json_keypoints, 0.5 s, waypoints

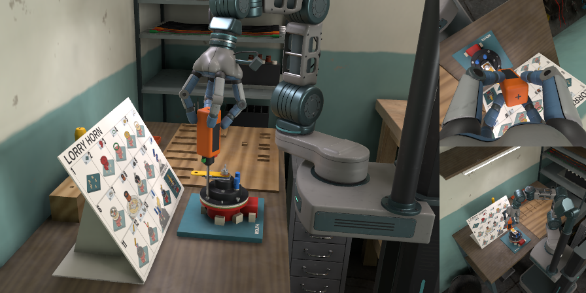R 393 190 273, 12 29 -95, 96 22 19, 49, tips 0 -34 156, 34 0 157, 0 34 157, -35 0 157. Base. Camera 260 1147 582, 11 -93 -36, -99 -12 2
{"arm": {"points": [378.7, 155.0, 386.7, 360.1, 182.6, 266.4, 426.1, 197.9, 279.4], "thumb": [0.0, -33.5, 156.3], "index": [34.5, 0.0, 156.8], "middle": [0.0, 34.5, 156.9], "ring": [-34.6, 0.0, 156.8]}, "base": [0.0, 0.0, 0.000]}

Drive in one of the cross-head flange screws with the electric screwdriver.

{"arm": {"points": [379.4, 155.5, 380.8, 367.3, 184.3, 261.8, 419.2, 196.3, 271.8], "thumb": [0.0, -5.5, 143.3], "index": [-11.6, 1.0, 126.9], "middle": [-2.0, -12.5, 125.9], "ring": [12.2, 1.0, 126.0]}, "base": [0.3, 0.0, 0.001]}
